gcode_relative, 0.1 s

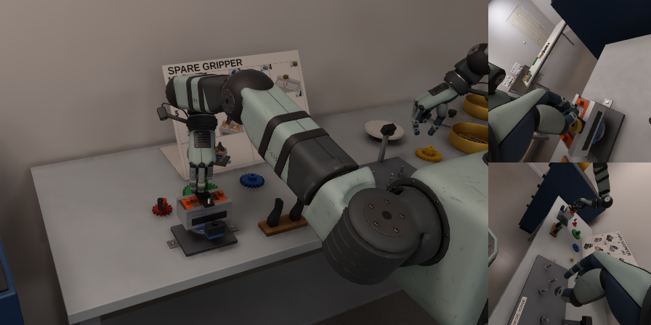R 430 -277 1019, 0 -1 -100, 42 91 -1, 10, tips 12 23 104, 12 56 105, 5 37 62, -8 34 55. L 518 268 947, 0 -1 -100, 94 -34 1, 0, tips 19 -46 98, 20 -51 106, 5 -51 104, -8 -36 47. Base. Camera -290 611 1520, 75 -42 -51, -46 -89 6

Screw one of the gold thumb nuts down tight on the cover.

T1 G91 G1 X-0.2 Y-0.6 Z-0.1
T2 G91 G1 X-0.1 Y-0.6 Z0.3 A0.0 B0.0 C0.0 S0.3
